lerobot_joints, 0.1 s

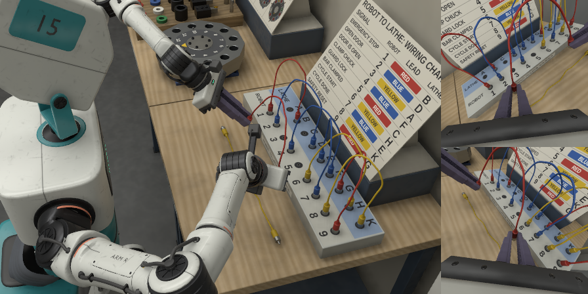R joints 128 47 -119 116 -88 42 22, 532 -99 104, 53 42 -74, 72 -68 12, 14. L joints 133 46 -121 123 -106 51 52, 530 134 105, 66 -22 -72, -48 -86 -17, 14. Torso joints 221. Base. Camera 184 -823 973, 20 69 -69, 96 -28 0
{"right_j1.pos": 128.1, "right_j2.pos": 47.1, "right_j3.pos": -118.7, "right_j4.pos": 115.6, "right_j5.pos": -88.4, "right_j6.pos": 42.0, "right_j7.pos": 22.1, "right_grip.pos": 11, "left_j1.pos": 132.6, "left_j2.pos": 46.0, "left_j3.pos": -121.5, "left_j4.pos": 123.1, "left_j5.pos": -105.8, "left_j6.pos": 51.5, "left_j7.pos": 52.0, "left_grip.pos": 11, "t1.pos": 221.1, "forward.pos": 0.0, "left.pos": 0.0, "turn_left.pos": 0.0}

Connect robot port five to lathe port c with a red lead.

{"right_j1.pos": 126.2, "right_j2.pos": 46.7, "right_j3.pos": -120.5, "right_j4.pos": 116.6, "right_j5.pos": -100.5, "right_j6.pos": 34.2, "right_j7.pos": 35.7, "right_grip.pos": 0, "left_j1.pos": 128.6, "left_j2.pos": 46.5, "left_j3.pos": -121.0, "left_j4.pos": 123.8, "left_j5.pos": -118.8, "left_j6.pos": 49.9, "left_j7.pos": 66.0, "left_grip.pos": 0, "t1.pos": 219.5, "forward.pos": 0.0, "left.pos": 0.0, "turn_left.pos": 0.0}
